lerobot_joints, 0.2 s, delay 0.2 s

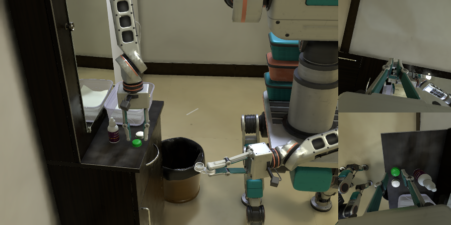R joints 8 115 -61 121 84 -25 27, 248 -608 41, 0 0 -100, 10 -100 0, 44. L joints 35 -10 -88 58 -124 -26 -109, 387 -349 23, 34 -94 0, 0 0 100, 13. Torso joints 181. Camera 1382 -346 864, -84 -11 -54, -11 99 -3
{"right_j1.pos": 8.5, "right_j2.pos": 114.6, "right_j3.pos": -60.6, "right_j4.pos": 121.1, "right_j5.pos": 84.2, "right_j6.pos": -25.2, "right_j7.pos": 26.5, "right_grip.pos": 31, "left_j1.pos": 35.4, "left_j2.pos": -9.8, "left_j3.pos": -88.2, "left_j4.pos": 57.9, "left_j5.pos": -123.6, "left_j6.pos": -26.0, "left_j7.pos": -108.8, "left_grip.pos": 9, "t1.pos": 180.7}

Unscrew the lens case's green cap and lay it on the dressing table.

{"right_j1.pos": 8.3, "right_j2.pos": 112.8, "right_j3.pos": -47.9, "right_j4.pos": 130.2, "right_j5.pos": 81.2, "right_j6.pos": -40.5, "right_j7.pos": 25.8, "right_grip.pos": 28, "left_j1.pos": 35.4, "left_j2.pos": -9.7, "left_j3.pos": -88.0, "left_j4.pos": 58.3, "left_j5.pos": -123.6, "left_j6.pos": -25.6, "left_j7.pos": -109.2, "left_grip.pos": 0, "t1.pos": 179.7}
